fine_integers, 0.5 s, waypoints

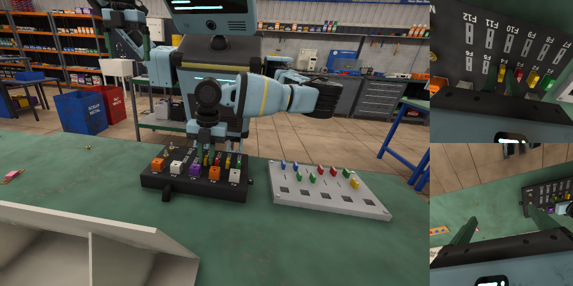R 350 -253 335, 0 0 -100, 0 100 0, 110. L 466 31 59, 0 0 -100, 0 100 0, 21. Base. Camera 969 126 371, -89 -12 -44, -17 98 6
35028,-25306,33477,0,-31415,-1,11000,46555,3132,5939,12,31416,43,2079,0,0,0

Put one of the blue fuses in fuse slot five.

35024,-25306,33479,0,-31417,-2,11000,45386,6389,9457,8,31420,46,2379,-16,20,1
